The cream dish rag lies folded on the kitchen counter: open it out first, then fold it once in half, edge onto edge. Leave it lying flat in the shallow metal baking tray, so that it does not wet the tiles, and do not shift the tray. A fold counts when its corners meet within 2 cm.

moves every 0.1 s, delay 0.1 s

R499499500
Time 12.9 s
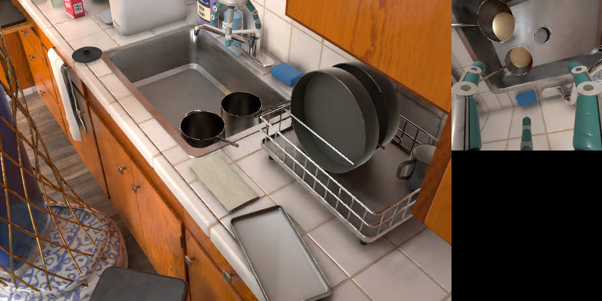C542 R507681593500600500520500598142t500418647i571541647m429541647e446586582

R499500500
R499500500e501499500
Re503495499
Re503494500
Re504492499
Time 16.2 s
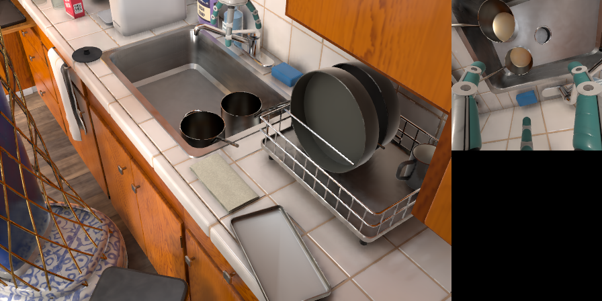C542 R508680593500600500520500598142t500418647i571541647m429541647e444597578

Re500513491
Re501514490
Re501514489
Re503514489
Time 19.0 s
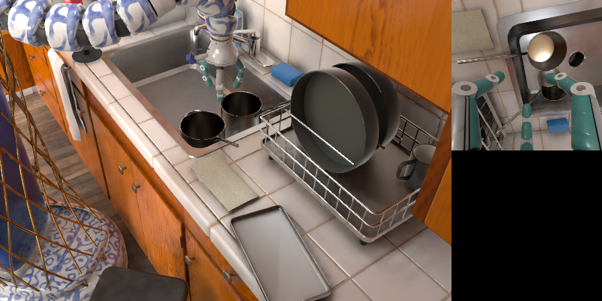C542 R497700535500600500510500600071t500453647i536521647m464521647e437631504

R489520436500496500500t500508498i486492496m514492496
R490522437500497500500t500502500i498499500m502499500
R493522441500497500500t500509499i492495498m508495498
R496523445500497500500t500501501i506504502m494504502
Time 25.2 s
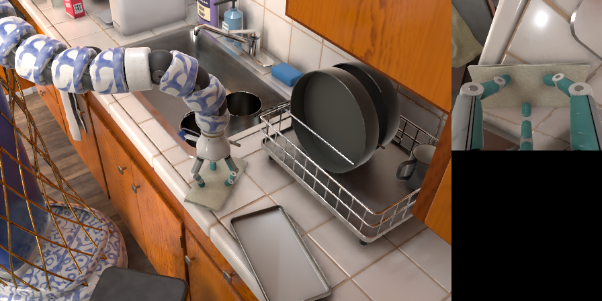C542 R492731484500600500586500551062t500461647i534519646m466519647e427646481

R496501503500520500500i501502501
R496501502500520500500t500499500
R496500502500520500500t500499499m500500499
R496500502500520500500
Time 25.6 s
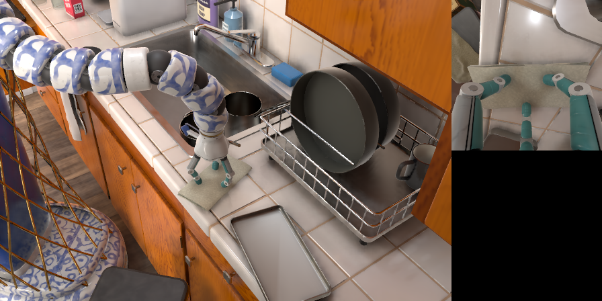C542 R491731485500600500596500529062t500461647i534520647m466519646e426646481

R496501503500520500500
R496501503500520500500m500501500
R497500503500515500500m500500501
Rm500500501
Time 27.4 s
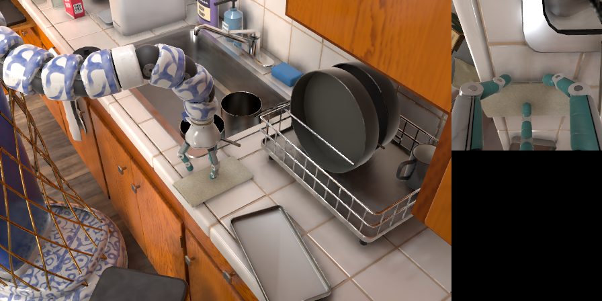C542 R486731494502600497600499504062t500461647i534519647m466520647e421650481

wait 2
R499501501
R499503501
R499504501
R499505501
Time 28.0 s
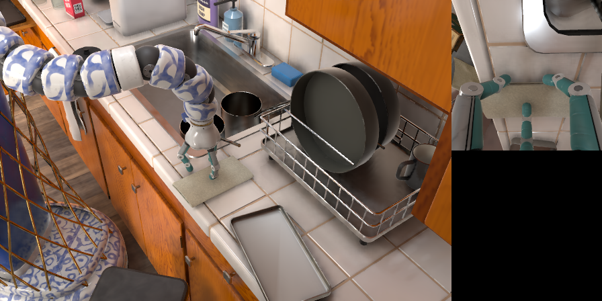C542 R486731494502600498600499504062t500461647i534519647m466520647e421650481

R499505501
R499506501m501500500
R499498501
Rm501500501
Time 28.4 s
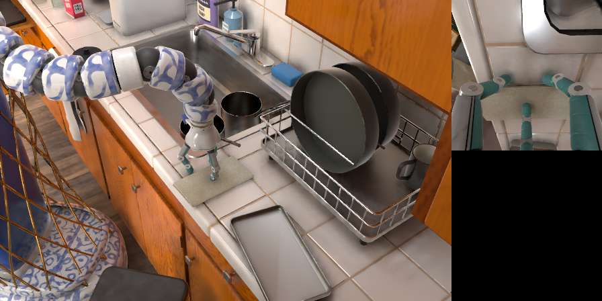C542 R486733494502600497600498504062t500461647i534519647m466519646e421651481

hold
hold
hold
hold
Rt500506500i495497500m505498500
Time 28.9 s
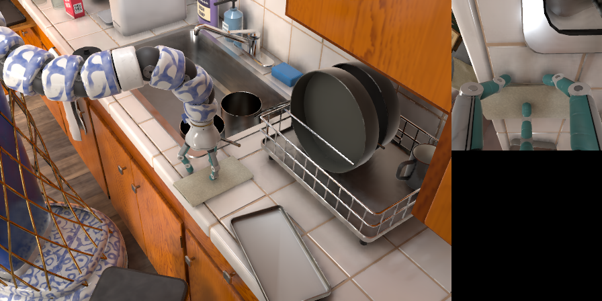C542 R486732494502600497600498504062t500461647i534519647m466520647e421650481

hold
Rt500506500i495497500m504497500
Rt500506500i495497500m504497500
Rt500506500i495497500m504497500
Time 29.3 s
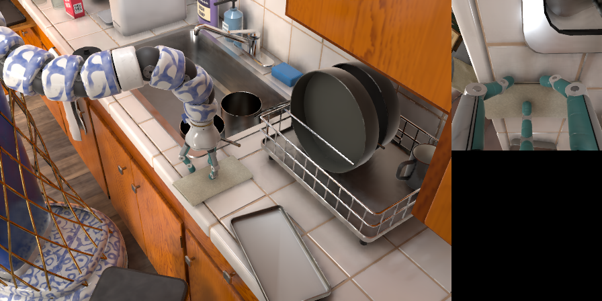C542 R486732494502600497600498504049t500469647i528516647m470517647e421650481

Rt500506500i495497500m504498500
Rt500506500i495497500m504498500
Rt500506500i495497500m504498500
Rt500506500i495497500m504498500
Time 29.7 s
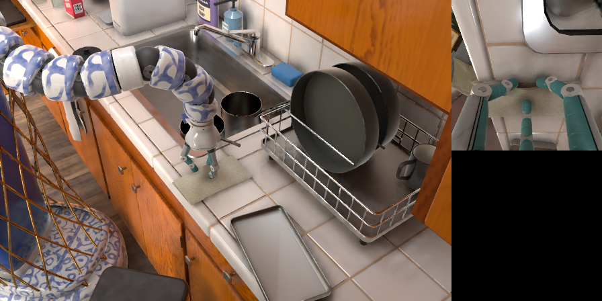C542 R486732494502600497600498504037t500477647i522513647m474515646e421650481

Rt500506499i495497499m504498500
Rt500506499i495497499m504498500
Rt500505500i495497500m504498500
Rt500504500i496498500m499500500
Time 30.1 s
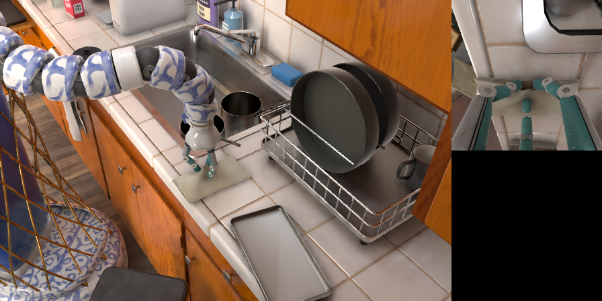C542 R486732494502600497600498504026t500484646i517509647m477513646e421650481

Rt500504500i495498500m499500500
Rt500505500i495497500
Rt500505500i495497499
R499500501t500505500i494497499
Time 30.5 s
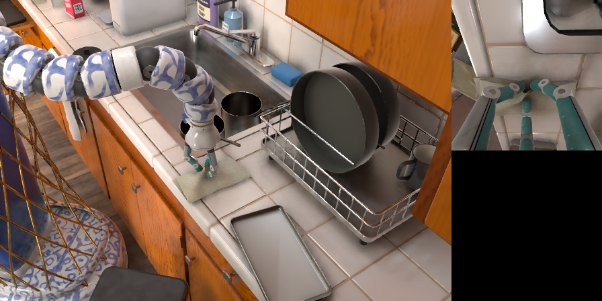C542 R486732494502600497600498504019t500489647i513507647m477513646e421650481

Rt500505500i494497499
Rt500505500i495498500
Rt500505500i495498500
Rt500505500i495498500
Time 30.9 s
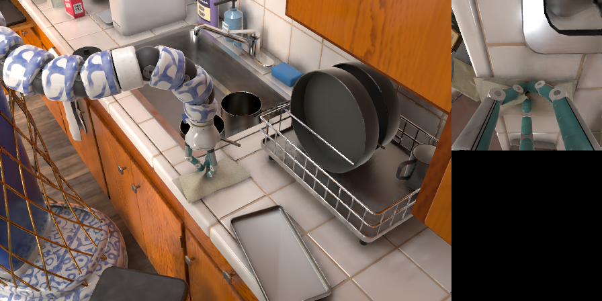C542 R486732494502600497600498504012t500494647i508505647m477514646e421650481

Rt500506499i494497499
Rt500505499i494496499
Ri493495498
Rt500510495i487492492m509495497
Rt500519489i477486483m520489491
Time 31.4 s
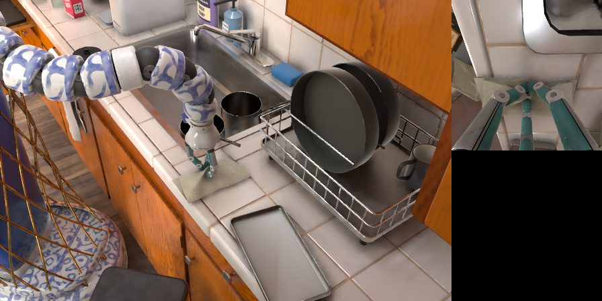C542 R486732494502600497600498504009t500496648i506505649m477513646e421650481

Rt500525483i470482474m527484485
Rm521488488
hold
Ri472479475
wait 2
R500493499
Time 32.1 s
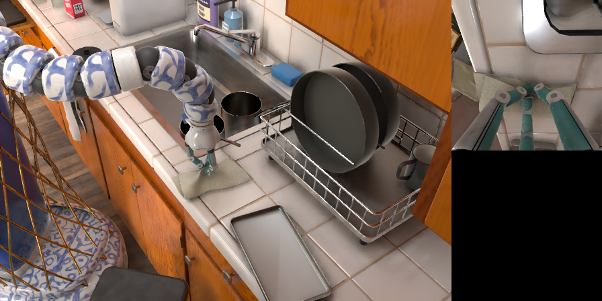C542 R486732494502600498600499504002t500499647i504507648m486509643e421650481

R502485496501500501500
R504479493502500501500
R506476491502500501500
R509475487
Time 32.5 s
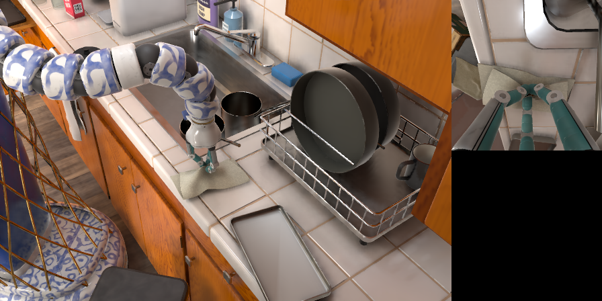C542 R487726491501600499600499504002t500499647i504507648m486509643e422647478

R511473484
R512474481t500522485
R511477481
R507484487
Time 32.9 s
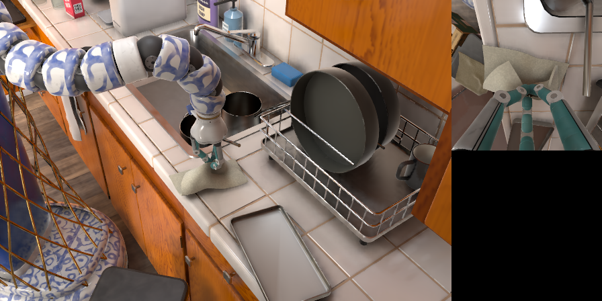C542 R491718485500600500600500504002t500499647i504508648m486509643e426642476

hold
R501496499500500500500
hold
hold
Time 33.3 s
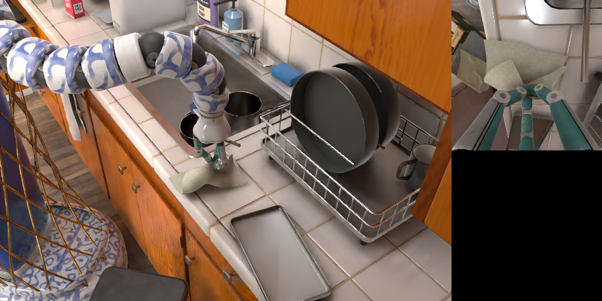C542 R492716483500600500600500504002t500499647i504508648m486509643e427640475

hold
hold
R503499495
R508499487
R514500479
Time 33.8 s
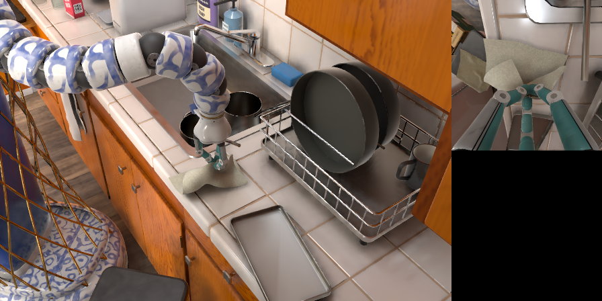C542 R493716481500600500600500504002t500499647i504508648m486509643e428640475

R517502475
R516506476
R513510479
R510513482
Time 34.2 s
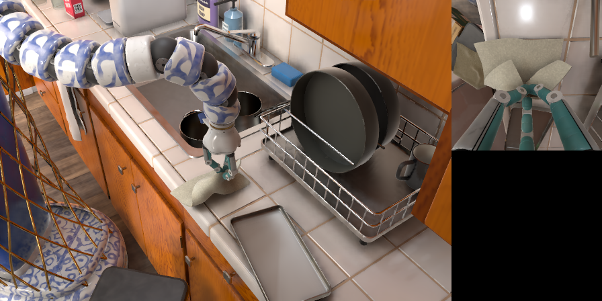C542 R499718473500600501600500504002t500499647i504508648m486509643e434638477

R509516486
R506519489
R505520493
R503519495e510502513
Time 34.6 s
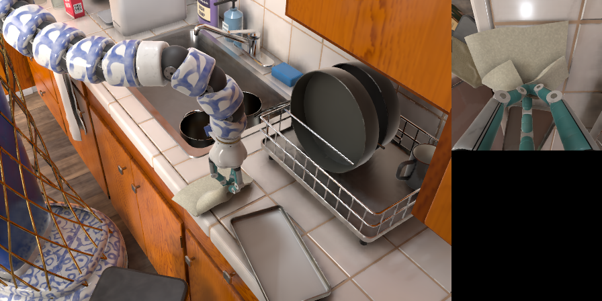C542 R502724468500600501600500504002t500499647i504508648m486509643e439639480

R502518497i472480475e510503512
R500513497t500514490i479484483m515491493
R501506497t500500496i494493493m508494499
R502501495t500487500i509501498m499500503
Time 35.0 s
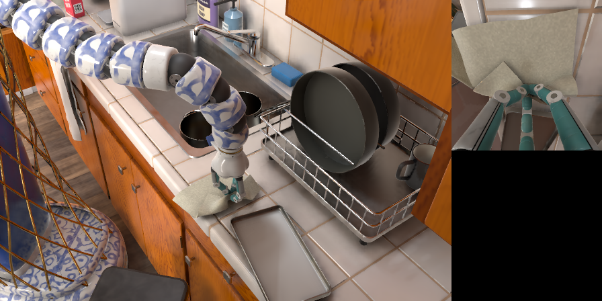C542 R503729466500600500600500504002t500497647i505507648m486507644e441640483

R503500495i508500498m503499503
R504498496t500480500i516507499m495506502
R504497496t500487500i509504500m498503501
R503496495t500484499i512507500m490506500
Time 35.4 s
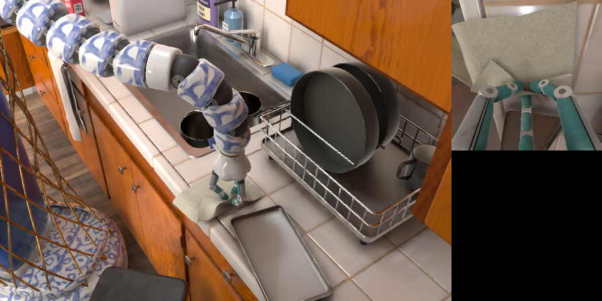C542 R505729464500600500600500504025t500478646i518510646m483510647e444639484

R502496495t500495500i505503501m494503500
R502496494t500492501i509505501m490506500
R503496495
R503495495t500491500i509506500m490505500
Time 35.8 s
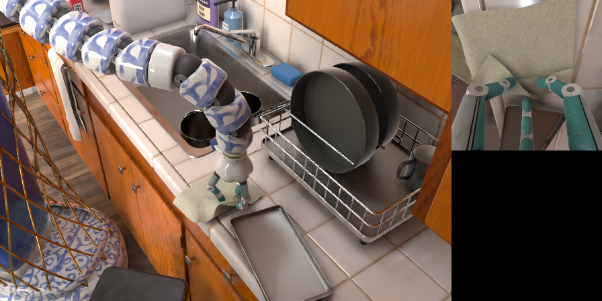C542 R506728462500600500600500504045t500468647i526515647m474515647e446637483

R503495495
Rt500496500
R500497500i502501500
R499490501
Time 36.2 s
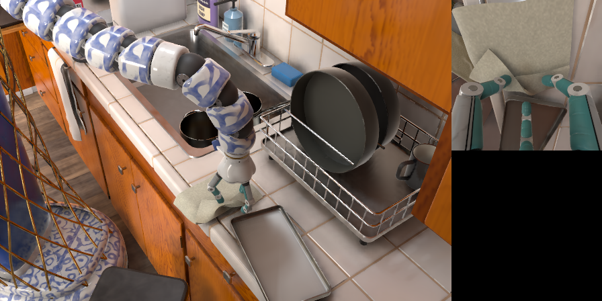C542 R507727460500600500600500504059t500462647i532519647m467518647e447636483

R499481501t500499500i501500500m499501500
R496476505
R493474511
R488477519
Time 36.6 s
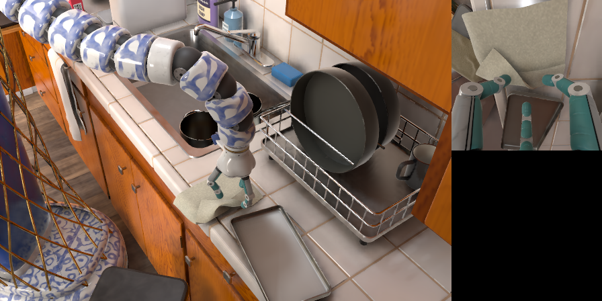C542 R506720462501600500600499504061t500461647i533519647m466519647e443634481

R484481523
R486484524
R486488521e484506488
R491492515
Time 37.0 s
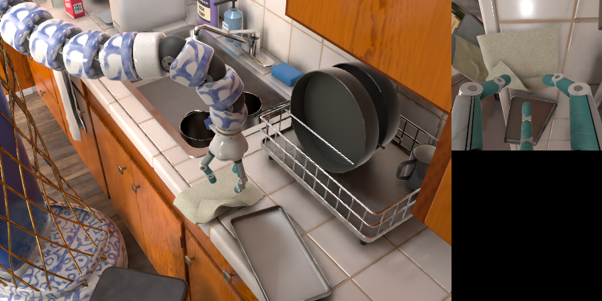C542 R501714469501600499600499504061t500461647i533519647m466519647e436635478

hold
hold
hold
R499499501
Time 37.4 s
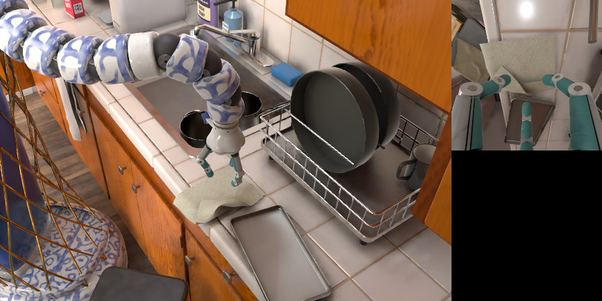C542 R500714471500600500600500504061t500461647i533519647m466519647e434636476

hold
hold
hold
R498499501
hold
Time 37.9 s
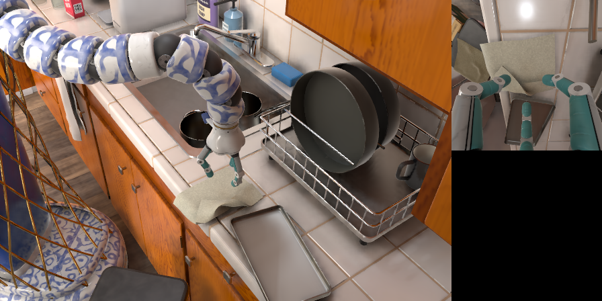C542 R500714471500600500600500504061t500461647i533519647m466519647e434636476

hold
R499499501
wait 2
R509508497500496500500t500503499i497498499m504498499
R518519494500491500500t500506499i492496498m508495498
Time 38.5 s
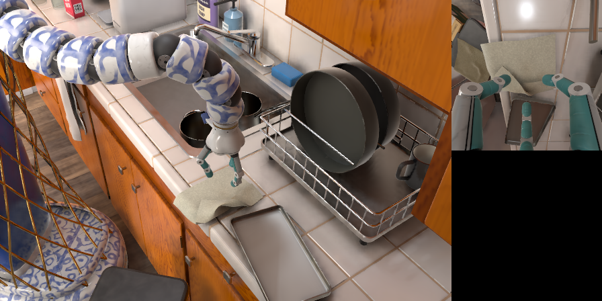C542 R500714470500600500600500504061t500461647i533519647m466519647e435636477

R521528494500490500500t500502500i498499500m503498500
R518530497500492499500t500499501i502501501m498501501
R509530499499495499500
R504527501
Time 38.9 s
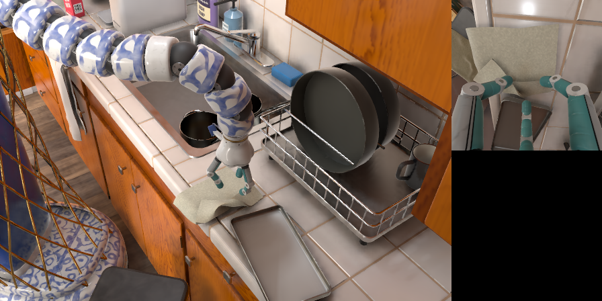C542 R507724468499600501599501514055t500464647i531518646m469517647e445637484

R500519500m499501500
hold
hold
hold
